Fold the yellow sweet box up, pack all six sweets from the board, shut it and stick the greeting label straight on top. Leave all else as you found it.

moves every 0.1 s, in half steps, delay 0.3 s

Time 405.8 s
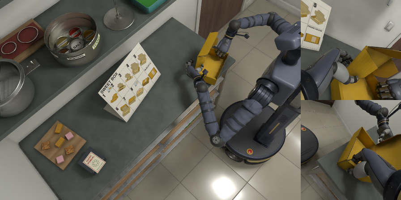C563 R596886523486599507455500411003t515536624i520553624m504554625r487554621l471553610e680859573 L548863493540538583588509454049t514491624i521428625m504427625r488427622l472425609e569874368

Li500505500m500505500r500505500l500505500
Li500505500m500505500r500505500l500505500
Li500505500m500505500r500505500l500505500
Li500505500m500505500r500506500l500505500
Li500505500m500505500r500506500l500505500
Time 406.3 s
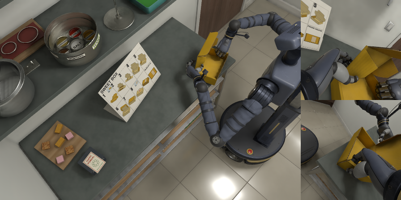C563 R596886523486599507455500411003t515536624i520553624m504554625r487554621l471553610e680859573 L548863493540538584588509454041t514491624i521436625m504435625r488435622l472433609e569874368

L499504506i500505500m500505500r500506500l500506500
Li500506500m500505500r500506500l500506500
L497502503i500506500m500505500r500506500l500506500
Li500505500m500505500l501505500
Lt501488499i500503498m500501499r500504500l501505500
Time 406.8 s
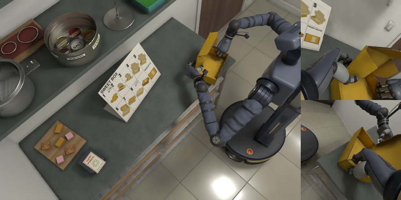C563 R596886523486599507455500411003t515536624i520553624m504554625r487554621l471553610e680859573 L548863493540538583588509454033t515491624i521444626m504443625r488444622l472441609e569874368

Lt501485499i500503498
Lt501482499i500506498m500503499r500503499l500504500
Li499508498r501504498
Lt501488499i499510497m500505499r501505498
Lt501487498i499511496m500505499r501505498l501501499
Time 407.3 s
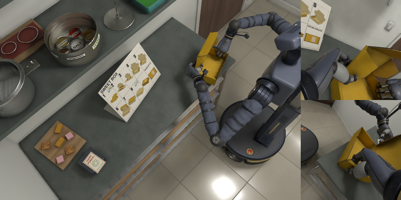C563 R596886523486599507455500411003t515536624i520554625m504554625r487554621l471553610e680859573 L548863493540538583588509454021t515484624i521448625m504447625r487449623l473449609e569874368

Lt501487497m501505499l501501499
Lt501487497i499509496m501506499r501504498
Lt501487497r501504498
Lt500489498i499506498m500503499
Lt500496499i500502499m500501499r500501500
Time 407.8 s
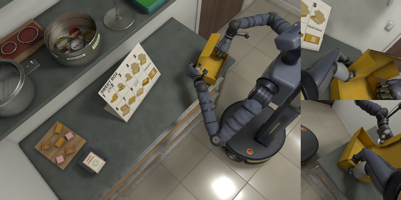C563 R595886523486599507455500411003t515536624i520553624m504554625r487554621l471553610e680859573 L548863494540538584588509454004t515473623i521455624m504453624r488453621l473452609e569874369

Lt500501499i501500500m500499499r500499500l500499500
Lt500502500i501498501m500497500r500497500l500498500
Lt501503500i500496501m500496500r500496500l500496500
Lt501503500i500493502m500495500r500495500l499495500
Lt501509500i500480500m500485500r500482500l499482501
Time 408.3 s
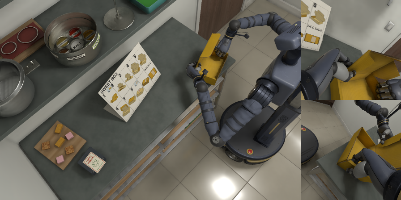C563 R595886523486599507455500411003t515536624i520553624m504554625r487554621l471553610e680859573 L548863494540538584588509454006t515475623i521455624m504453624r488452621l473451609e569874368

Lt501518500i501464498m500475501r500477501l499476501
Lt501525499i500468498m500474501r500476501l499477501
Lt500522498m500482500l499483500
Lt502514498i500495501m500490500r499490500l501489499
Lt500506499m500496500
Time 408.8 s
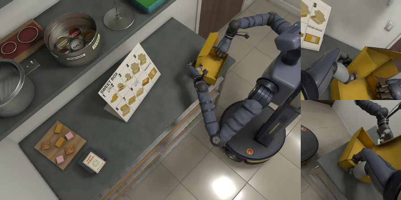C563 R595886523486599507455500411003t515536624i520553625m504554625r487554621l471553610e680859573 L548863493540538584588509454047t515491624i521427625m504431625r488430622l472429610e569874368

Lt501500500
Lt500496501
Lt503495501i500501500
Lt503493501
Lt501493501
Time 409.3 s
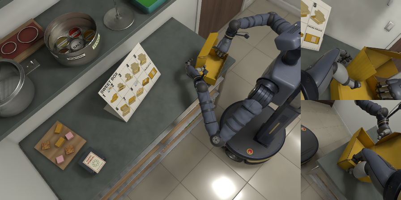C563 R595886523486599507455500411003t515536624i520554625m504554625r487554621l471553610e680859573 L548863493540538584588509454077t516509622i521416625m504417625r487417622l473415609e569874368

Lt499493501
Lt498494501
Lt498495500
hold
hold
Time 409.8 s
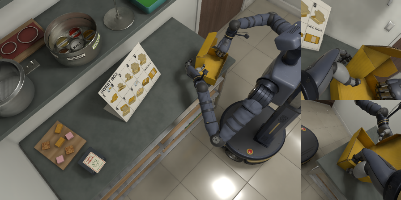C563 R595886523486599507455500411003t515536624i520554625m504554625r487554621l471553610e680859573 L548863493540538584588509454068t517500624i521417625m504417625r487417622l473415609e569874368

Lt499498501
hold
hold
hold
hold
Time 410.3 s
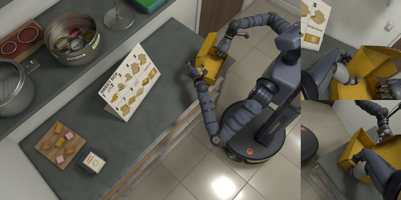C563 R595886523486599507455500411003t515536624i520554625m504554625r487554621l471553610e680859573 L548863493540538584588509454065t515497624i521417625m504417625r487417622l473415609e569874368

Lt499499500
hold
hold
Lt500500499
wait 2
Lt501500500
hold
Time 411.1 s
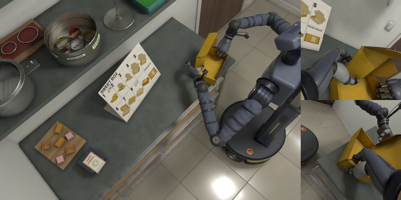C563 R595886523486599507455500411003t515536624i520554625m504554625r487554621l471553610e680859573 L548863493540538584588509454066t514498624i521417625m504417625r487417622l473415609e569874368

Lt501500501
hold
Lt500499501
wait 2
Lt500499500
hold
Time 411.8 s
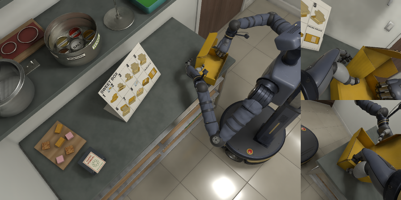C563 R595886523486599507455500411003t515536624i520554625m504554625r487554621l471553610e680859573 L548863493540538584588509454066t515498625i521417625m504417625r487417622l473415609e569874368

hold
hold
hold
R502526502
hold
hold
Lt500499499
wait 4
L495502497
L490502488t500500501
L485502474
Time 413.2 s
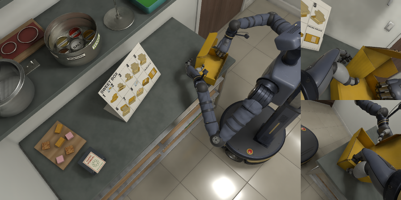C563 R595886523486599507455500411003t515536624i520554625m504554625r487554621l471553610e680859573 L548863493540537584588509454066t515498624i521417625m504417625r487417622l473415609e569874368

L483502466
L479502463
L480502461
L484500460t500499500
L489496457t500497500
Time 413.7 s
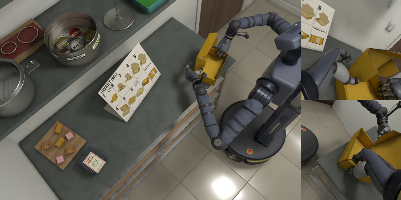C563 R595886523486599507455500411003t515536624i520554625m504554625r487554621l471553610e680859573 L544863486540538584588509454066t515498625i521417625m504417625r487417622l473414609e569866360

L499488457t500495500
L508482461t500493500e517430459
L516478463t500494500e537492469
L520474455e565558475
L523466439
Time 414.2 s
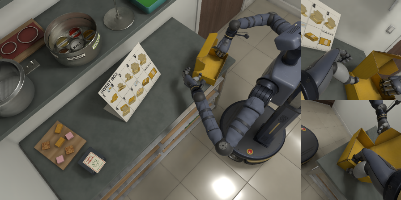C563 R595886523486599507455500411003t515536624i520554625m504554625r487554621l471553610e680859573 L543860474540538584588509454061t515493625i521417625m504417625r487417622l473414609e572846347

L522466437
L519474451
L510486473
L504496493
hold
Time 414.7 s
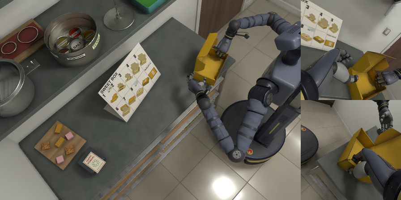C563 R595886523486599507455500411003t515536624i520554625m504554625r487554621l471553610e680859573 L549851458540538584589509454057t515489625i521417625m504417625r487417622l473414609e590860342

hold
hold
R502520502
R502514502
R502504502
R502492502
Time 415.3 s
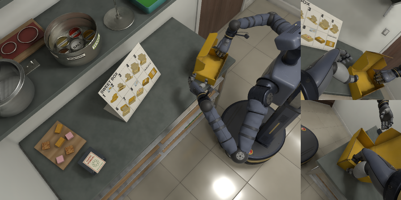C563 R595886523486599507455500411003t515536624i520554625m504554625r487554621l471553610e680859573 L550851458540538584588509454057t515489625i521417625m504417625r487417622l473414609e591862342

R502482500 L500500502
R502472500
R510474502500500500500i499478489m501488494
R519478506
R531482509500498500500
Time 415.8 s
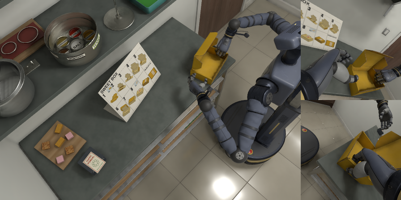C563 R596884524488599506454500411003t516537624i521556625m503554625r487553621l472551609e679857574 L549851458540538583588508454057t515489625i521417625m504417625r487417622l473414609e591862342

R538484512500496500500t503537480i499476488r501497499l500499500
R542484513498496500500
R540484513500496500500
R540484513500496500500
R542486513500496500500t501537480l499500500
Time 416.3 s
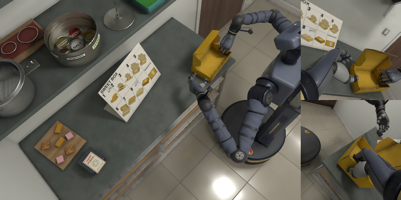C563 R603878526488599506456500410003t517538624i521557626m502554625r488552621l472551609e686854576 L549851458540538584588508454057t515489625i521417625m504417625r487417622l473414609e591862342

R542484513500496500500
R540484513500496500500
R532488511498496500500t500536480m502487493l501500500
R523492507
R512496503
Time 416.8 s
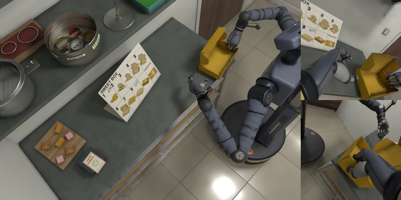C563 R614874529488599506459500409003t517538624i521557626m502554625r488553621l471551610e697851577 L549851458540538584588508454057t515489625i521417625m504417625r487417622l473414609e591862342

Rm504487493l501499499
R500500500
hold
R500500500500500502500
Rt499536480i498475487m504487492
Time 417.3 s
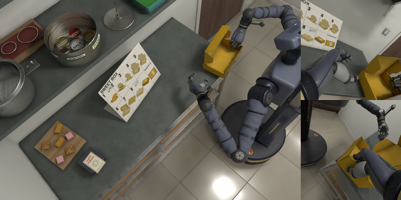C563 R618872530488599505461500408002t517538624i521557626m501553625r488552621l472551609e700850577 L549851458540538584588508454057t515489625i521417625m504417625r487417622l473414609e591862342

R500496500
R500490502497500503500
R500482502495500505500
R502474502492500507500
R502468502491500506500t498536480i497475487
